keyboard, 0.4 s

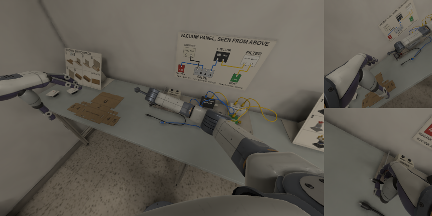R -72 566 582, -24 97 10, 34 -1 94, 1, tips 17 34 107, 20 55 108, 6 45 63, -10 43 56, -22 42 51. L -309 241 266, 16 94 31, -42 34 -84, 96, tips 15 12 123, 21 -106 124, 4 -106 125, -13 -107 122, -28 -104 102. Base. Head -13 46. Camera 618, 0 72 70, 100 0 0

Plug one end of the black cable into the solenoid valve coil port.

R> d48 r41 w2 k5 q6 l21 x1 thumb 0 2 -1 index 0 -2 -1
